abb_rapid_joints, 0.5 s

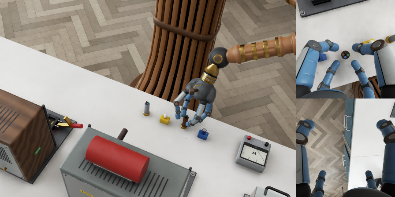R joints -3 106 82 123 80 93 103, 387 -632 1233, 16 1 -99, 72 -69 11, 195, tips 0 -110 179, 109 0 179, 0 109 179, -109 0 179. L joints 66 93 -124 135 -151 51 33, 592 252 956, 54 -15 -83, 37 -84 40, 55, tips 0 37 178, 37 0 178, 0 -37 178, -36 0 178. Torso joints 407. Camera 1439 402 2119, -58 -22 -78, -42 91 5
T_ROB_R: MoveAbsJ [-3.3,106.2,81.9,122.5,79.8,92.9,103.3], vmax, fine, tool0;
T_ROB_R: g_MoveTo 195.4;
T_ROB_R: Set_thumb [0.0,-109.6,178.9];
T_ROB_R: Set_index [109.4,-0.1,179.0];
T_ROB_R: Set_middle [0.0,109.4,179.0];
T_ROB_R: Set_ring [-109.4,-0.1,179.0];
T_ROB_L: MoveAbsJ [65.7,92.9,-123.9,134.9,-151.1,51.3,33.4], vmax, fine, tool0;
T_ROB_L: g_MoveTo 54.5;
T_ROB_L: Set_thumb [0.0,37.0,178.2];
T_ROB_L: Set_index [37.2,0.3,177.8];
T_ROB_L: Set_middle [0.3,-37.1,177.8];
T_ROB_L: Set_ring [-36.3,0.2,178.1];
Set_torso [407.4];

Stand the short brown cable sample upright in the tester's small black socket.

T_ROB_L: MoveAbsJ [65.1,92.1,-124.2,133.9,-151.3,51.2,33.2], vmax, fine, tool0;
T_ROB_L: g_MoveTo 45.5;
T_ROB_L: Set_thumb [0.0,31.4,178.9];
T_ROB_L: Set_index [32.1,0.3,178.9];
T_ROB_L: Set_middle [0.3,-32.0,178.8];
T_ROB_L: Set_ring [-31.6,0.2,178.8];
